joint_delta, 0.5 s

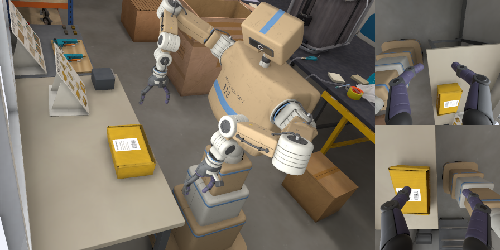R joints 117 38 -117 125 -70 11 -2, 328 -262 1030, 1 0 -100, -100 7 -1, 110, tips 0 -64 147, 0 62 148. L joints 115 42 -113 127 -72 1 -8, 361 270 1035, 18 -1 -98, 98 0 18, 59, tips 0 38 146, 0 -38 147. Torso joints 583. Base. Camera 879 869 1942, -44 -65 -62, -89 40 21

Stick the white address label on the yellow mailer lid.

R518523499528490513504517t500490499i500512499 L500499500499500500500501t500500500i500499500 B500500500
